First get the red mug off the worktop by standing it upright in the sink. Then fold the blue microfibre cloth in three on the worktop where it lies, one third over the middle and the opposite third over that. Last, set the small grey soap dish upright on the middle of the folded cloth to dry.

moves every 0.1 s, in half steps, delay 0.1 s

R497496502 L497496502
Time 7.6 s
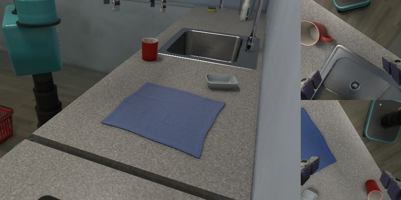C531 R467547492500600500460500592116e378440525 L511569592500600500460500592116e414465599

R497498502
R497504502e503506498 Le500508500
R496512500e503514498 Le498512501
R497520499e503524498 Le494520501
R497526499e503532498 L497494499e491524501
R498534501e502540499 Le489528502
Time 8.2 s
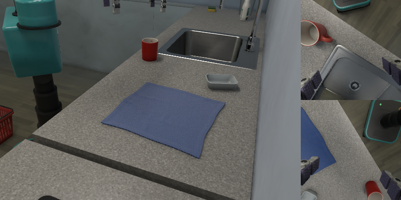C531 R467551492500600500460500592116e378444525 L511569593500600500460500592116e413467599

R497540502e502544499 Le487532501
R497544502e502548499 Le487536501
R497546502e502550499 Le487538501
R497546502e502550499 L497496502e487540501
R497546502e502550499 Le489540502
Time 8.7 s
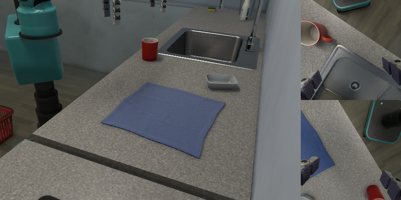C531 R467561492500600500460500592116e378454525 L511568592500600500460500592116e409474599

R497544502e502550499 Le489540502
R498540501e502546499 L497498502e491538501
R497534499e502540499 Le494534501
R497528499e502532499 Le496528500
R496520500e502524499
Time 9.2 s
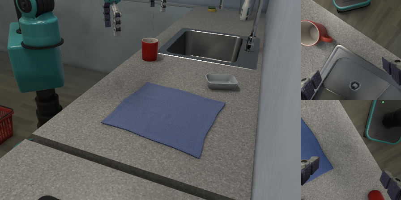C531 R467570492500600500460500592116e378463525 L511568593500600500460500592116e407482599

R497512502e502516499
hold
hold
hold
R513506529501498497500 L487498524
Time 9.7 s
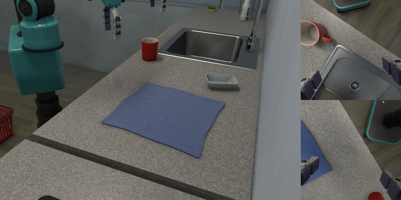C531 R467572492500600500460500592116e378465525 L511568593500600500460500592116e406483600

R528512558502494496500 L475498548
R542520589503492493500 L466498567
R548522604505490492500 L463498571
R554526610504490491500 L464498573
R557526610505488490500 L463498571
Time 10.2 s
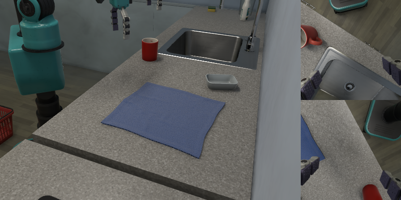C531 R476577509504600502455500589116e383465522 L505569605500600500460500592116e401480604

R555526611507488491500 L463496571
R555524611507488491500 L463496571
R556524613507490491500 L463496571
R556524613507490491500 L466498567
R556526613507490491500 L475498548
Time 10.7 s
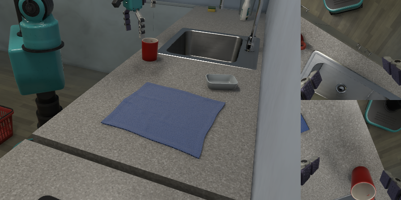C531 R489583533509599505448500585116e396465522 L498568620500600500460500592116e396476608

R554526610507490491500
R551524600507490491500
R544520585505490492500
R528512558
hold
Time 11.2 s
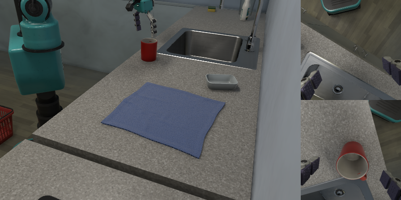C531 R499588553513599509442501581116e409468527 L496569623500600500460500592116e395476609

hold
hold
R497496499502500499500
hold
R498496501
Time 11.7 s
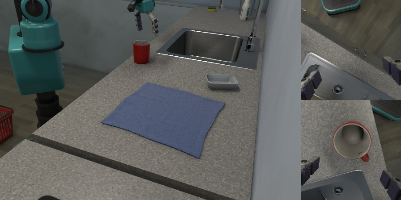C531 R500588555514599510442500581116e409468527 L496569623500600500460500592116e395476609

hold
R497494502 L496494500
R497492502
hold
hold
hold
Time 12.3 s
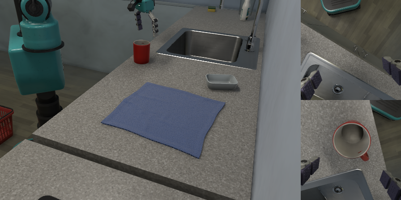C531 R500588555514599510442500581116e409468527 L496568623500600500460500592116e394476609

R481506484
R462518467
R451538457
R454554458 L496496500
R473568474
R493572492
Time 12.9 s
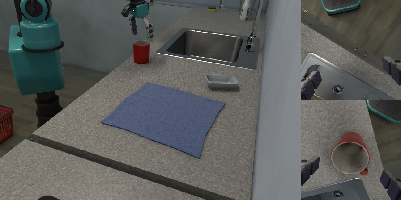C531 R492595548514598510442500581116e410468526 L496568623500600500460500592116e394476609

R504566502
R506552506
R500530504
hold
hold
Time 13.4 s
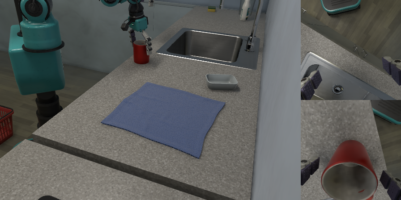C531 R493608548514598510442500581116e422472529 L496568623500600500460500592116e394476609

R497496499500500500460
R498498501500500500460
R500498500500500500460
R498496501500500500460
R497496499500500500460
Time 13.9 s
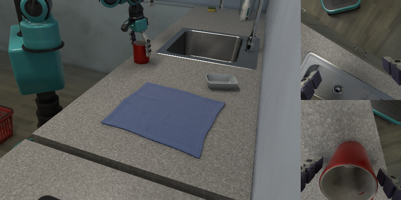C531 R493608548514598510442500581083e422472529 L496568623500600500460500592116e394476609

R496496500500500500460
R497496499500500500490
R498496501500500500490
R498492501500500500490
R502474503
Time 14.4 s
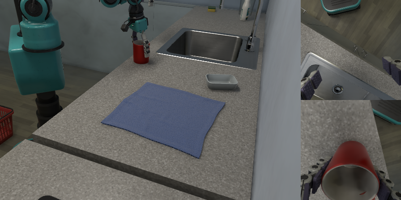C531 R493608548514599510442500581076e422472529 L496568623500600500460500592116e394476609

R504452507
R506438510
R506434510
R504452507
hold
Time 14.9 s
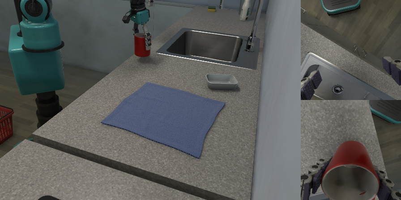C531 R495597549514599510442500581076e413469527 L496568623500600500460500592116e394476609

hold
R498494501
hold
hold
R522494522500502500500
R550494545500504500500
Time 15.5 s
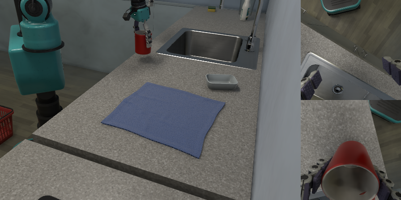C531 R495596550514599510442500581076e413469527 L496568623500600500460500592116e394476609

R578494567500506500500
R590496579500508500500
R594494583501508497500
R595494585501508497500
R597492584501508497500
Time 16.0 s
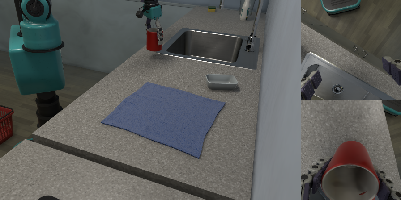C531 R513596565514599509446500584076e427475535 L496568623500600500460500592116e394476609

R598494586502508499500
R598494586502508499500
R598494586502506499500
R598492586501506497500
R597494584501508497500
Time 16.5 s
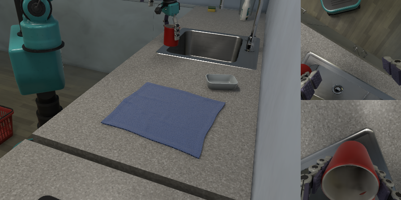C531 R535596583514599508451500587076e441487544 L496568623500600500460500592116e394476609

R597502584501508497500
R593514582501508497500
R579544569501506497500
R561574552
R536602532503502498500
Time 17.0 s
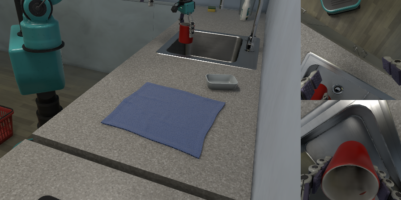C531 R555601601515599507456501590076e455506554 L496568623500600500460500592116e394476609

R515616514
R505624504502502499500
R500626500
R497626499
R497622499
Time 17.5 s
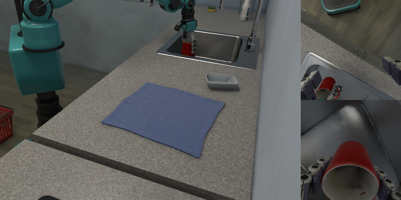C531 R558628604516598508457500590076e463523558 L496568623500600500460500592116e394475609

R497606499
R497586499
R497562499
R497542499
R497522499
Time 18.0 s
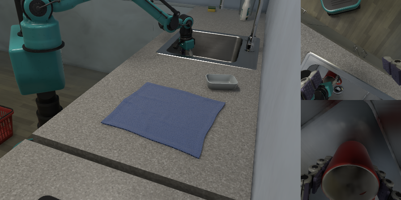C531 R558649604515599508457500590076e466537559 L496568623500600500460500592116e394475609

hold
hold
hold
R497506499500500500529
hold
hold
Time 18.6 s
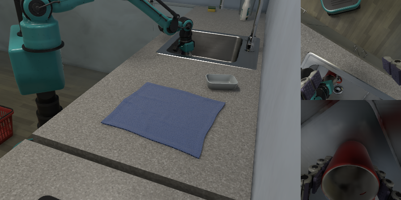C531 R558650604516598508457500590076e466538559 L496568623500600500460500592116e394476609

hold
hold
hold
R497476499
R495446499
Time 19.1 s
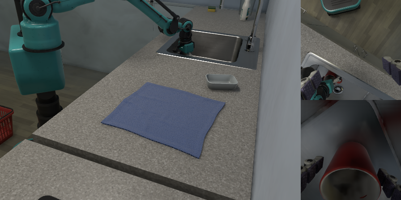C531 R558652604516598508457500590105e466538559 L496568623500600500460500592116e394476609

R493410497
R491382496
R491368496
R495362499
R496362498
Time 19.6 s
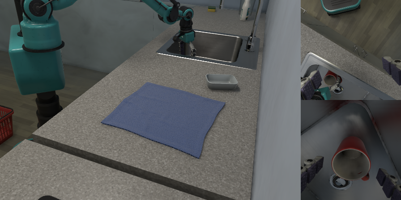C531 R557631603516598508457500590105e462520557 L496568623500600500460500592116e394476609

R497362495
R489370478500504500495
R480384451501510502500
R468414419499518503488
R458448395500524504500
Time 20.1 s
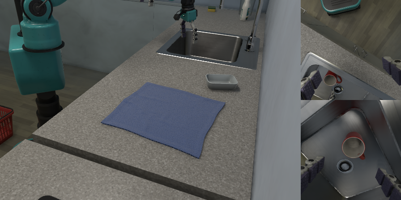C531 R555604598515599507460500592097e454502551 L496568623500600500460500592116e394476609

R453476379499528505494
R450492374500528507500
R449496372500528507493
R449498372499528505500
R449498372499528505494
